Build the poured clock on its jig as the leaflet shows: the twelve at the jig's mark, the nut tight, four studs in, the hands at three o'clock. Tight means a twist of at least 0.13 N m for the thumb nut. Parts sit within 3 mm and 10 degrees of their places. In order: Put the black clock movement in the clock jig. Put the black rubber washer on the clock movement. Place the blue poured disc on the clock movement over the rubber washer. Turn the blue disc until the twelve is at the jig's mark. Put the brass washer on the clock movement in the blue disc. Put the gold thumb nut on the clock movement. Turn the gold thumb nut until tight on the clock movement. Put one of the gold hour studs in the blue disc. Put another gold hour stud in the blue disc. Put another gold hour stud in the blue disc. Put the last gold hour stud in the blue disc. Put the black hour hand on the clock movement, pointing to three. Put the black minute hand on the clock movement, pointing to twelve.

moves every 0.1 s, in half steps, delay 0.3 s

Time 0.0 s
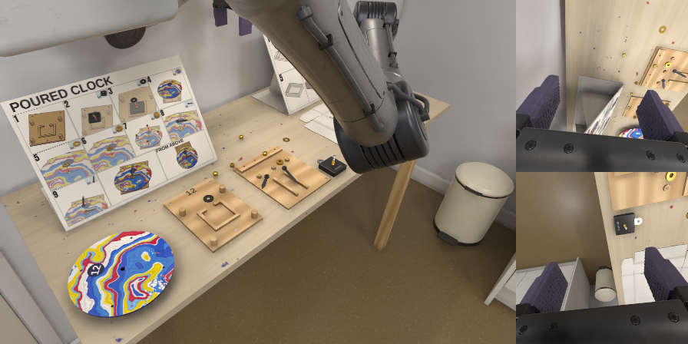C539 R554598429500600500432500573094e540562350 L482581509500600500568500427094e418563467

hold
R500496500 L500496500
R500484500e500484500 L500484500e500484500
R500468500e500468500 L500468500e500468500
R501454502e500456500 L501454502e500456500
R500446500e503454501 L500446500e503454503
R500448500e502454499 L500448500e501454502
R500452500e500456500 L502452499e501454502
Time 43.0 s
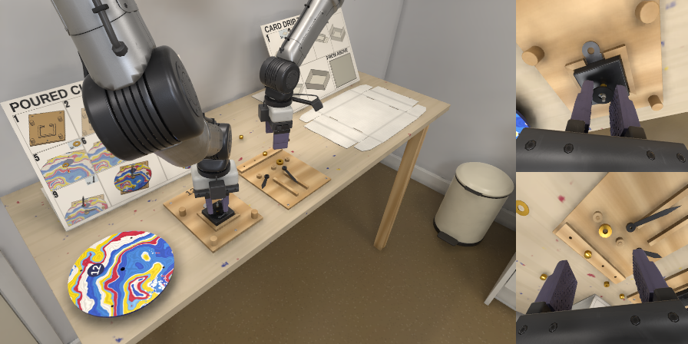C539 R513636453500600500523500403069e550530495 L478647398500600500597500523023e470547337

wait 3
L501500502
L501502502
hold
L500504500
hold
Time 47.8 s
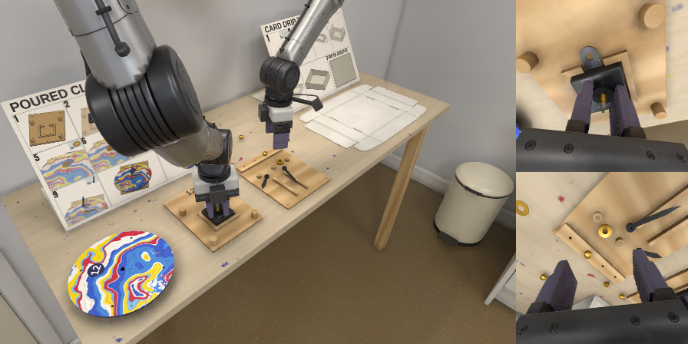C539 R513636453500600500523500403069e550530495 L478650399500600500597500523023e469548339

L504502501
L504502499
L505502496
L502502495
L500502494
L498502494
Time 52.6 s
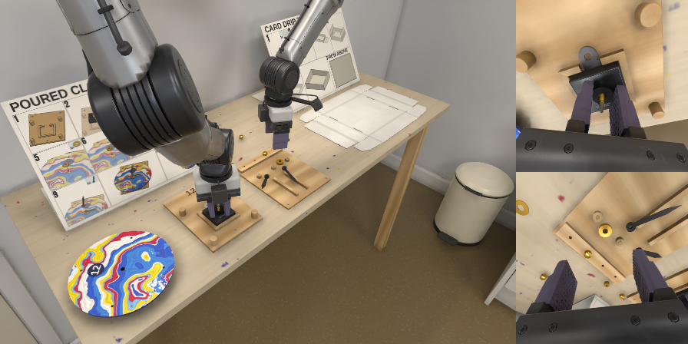C539 R513636453500600500523500403069e550530495 L478650399500600500597500523023e470548340

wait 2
L499502498
L501502497
L502502495
hold
L501502491
L502504489
L502504489
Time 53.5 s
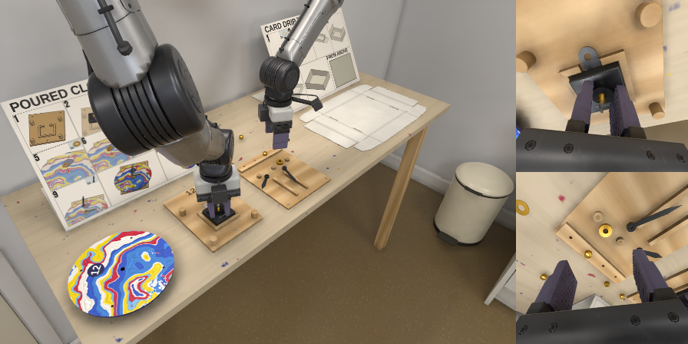C539 R513636453500600500523500403069e550530495 L478650399500600500597500523023e470548339

L502504487
L499504485
L498504488
L498504490
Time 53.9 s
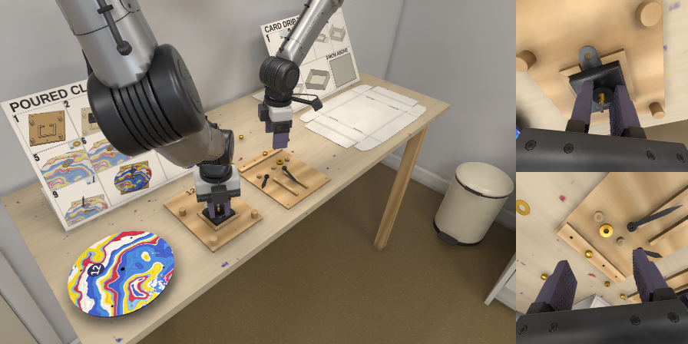C539 R513636453500600500523501403069e550530495 L478650399500600501597500523023e470548339

L498500494
L498498494
L499496496
L499498498
L499502498
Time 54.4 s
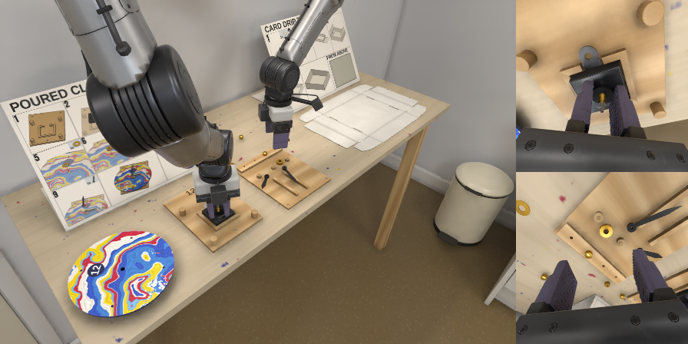C539 R513636453500600500523500403069e550530495 L478650398500600501597500523023e470548339

L497504499
L499504498
L499504498
hold
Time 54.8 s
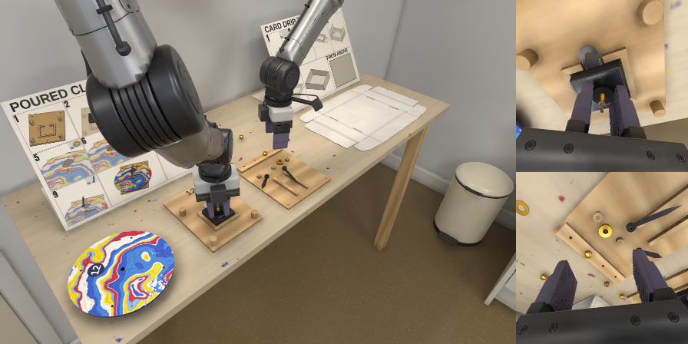C539 R513636453500600500523500403069e550530495 L478650398500600500597500523023e470548339

hold
L499504498
hold
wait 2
L500504500
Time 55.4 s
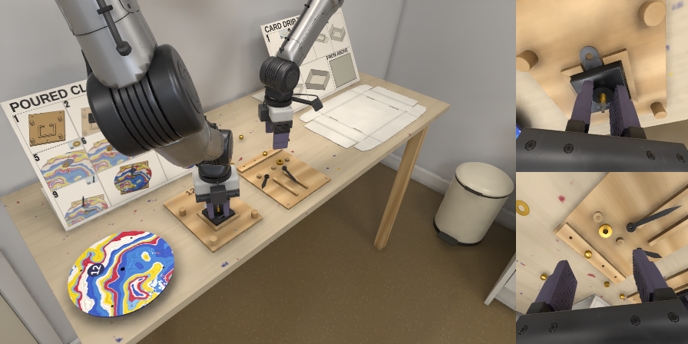C539 R513636453500600500523500403069e550530495 L478650398500600500597500523023e470548339

L500502500
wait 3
L497502499
hold
L496502499
L493502498
L491502499
L489502500
L487504500
L485504501
L485502501
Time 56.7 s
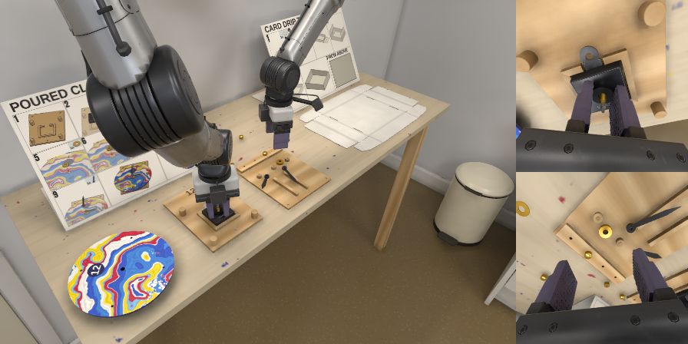C539 R513636453500600500523500403069e550530495 L478650398501600500597499523023e470548339

L487500500
L491496499
L494496500501502504500
L496500499
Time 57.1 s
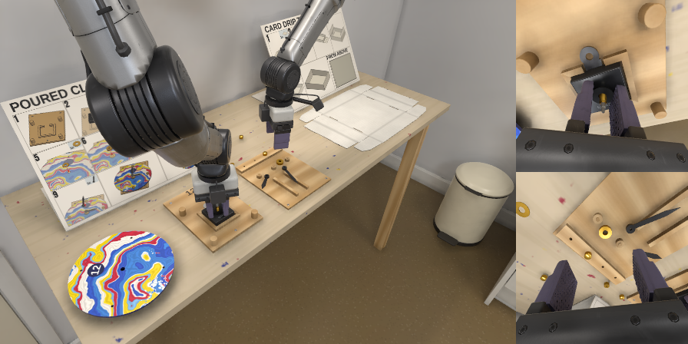C539 R514636453500600500523500403069e550530495 L477650399501600500597499523023e469548339

L496504499499502503500
L496504499
L496504499
hold
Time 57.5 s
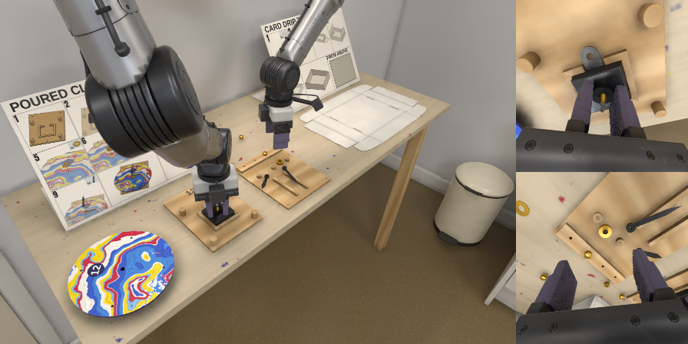C539 R513636453500600500523500403069e550530495 L477650398500600500597500522023e470548339

L498502501
hold
hold
L499502503
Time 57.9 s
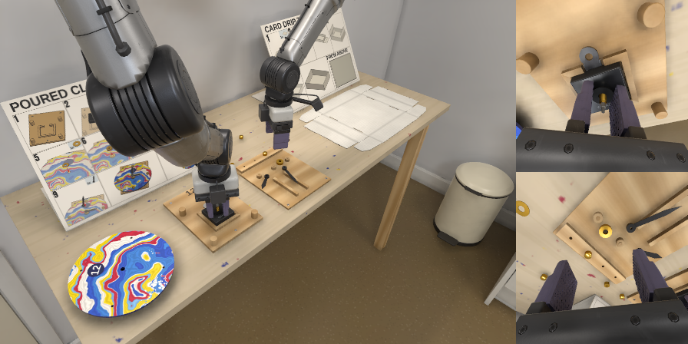C539 R513636453500600500523500403069e550530495 L478650399500600500598500522023e470548339

hold
L497502503
L498502505
L496502508
L497502510
L500502511
L498502513
hold
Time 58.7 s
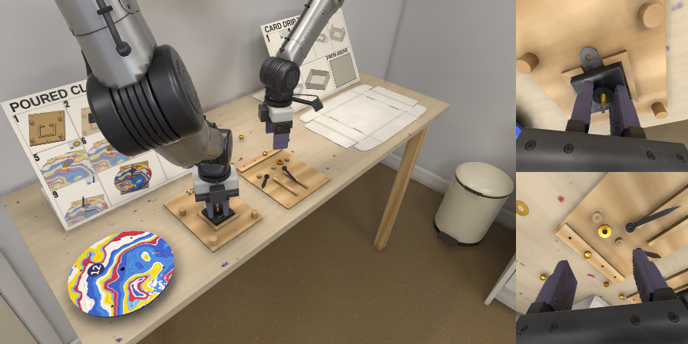C539 R513636453500600500523500403069e550530495 L478650399500600499598500522023e470548340

L498500511
L499500509503500501500
L499500504
L499500503502502499500
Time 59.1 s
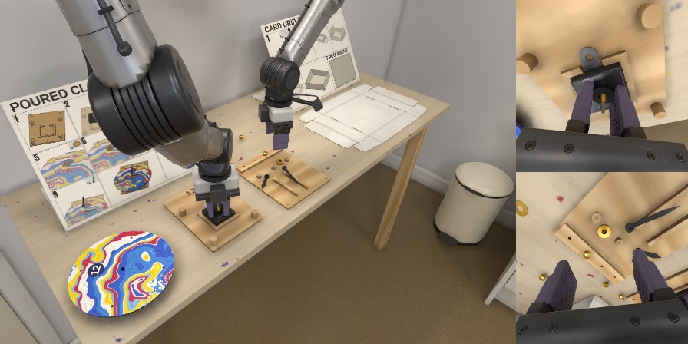C539 R513636452500600500523500403069e550530495 L478650399500600499598500522023e470548340

L500500500
L500502500
hold
hold
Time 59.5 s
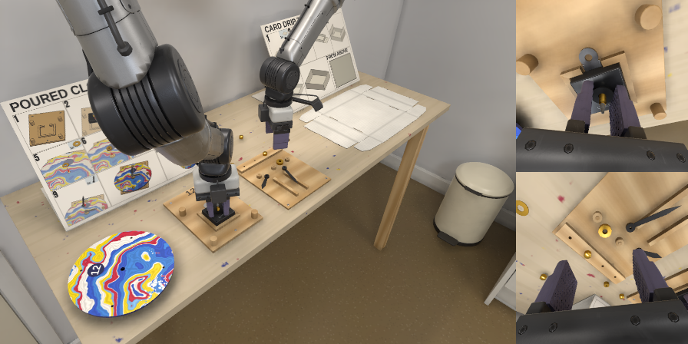C539 R513636453500600500523500403069e550530495 L478650399500600500598500521023e470548340

hold
L502504499
hold
L500502500
L503502501
L505502502
L507502502
hold
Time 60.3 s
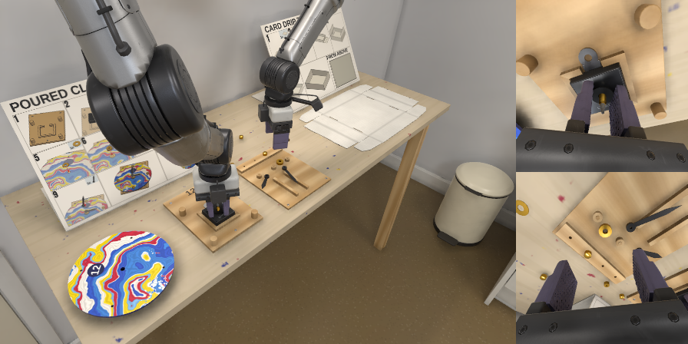C539 R513636453500600500523500403069e550530495 L478650399500600500598500521023e470548340

L509502501500500500500
L511502502
L515502501
L503500501
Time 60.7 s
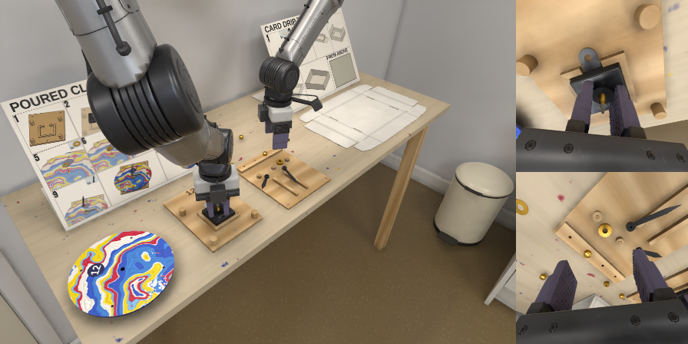C539 R513636453500600500523500403069e550530495 L478650399499600500598501521023e470548340

hold
hold
hold
hold
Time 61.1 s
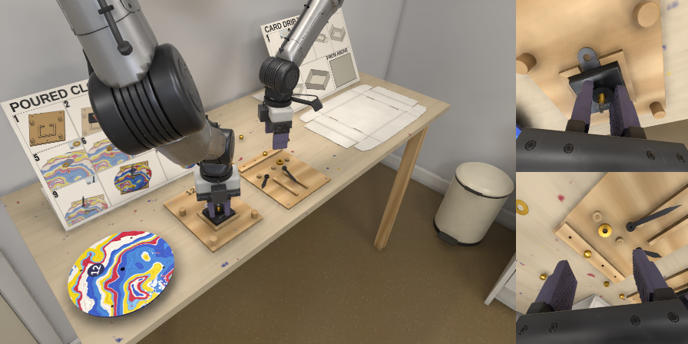C539 R513636453500600500523500403069e550530495 L478650399500600500598500521023e470548340

L501500502500500500514
L501500502500500500510
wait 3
L499500498
hold
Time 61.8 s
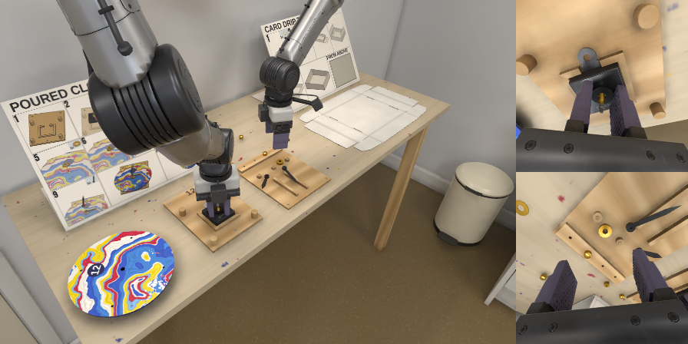C539 R513636453500600500523500403069e550530495 L478650399500600500598500521033e470548340

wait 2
R491486486500498500525 L499474498500500500481
R478470470 L498448494503502503500
R469452450500496500500 L490430474514514514500
R463440439500494500500 L480428452525526529500
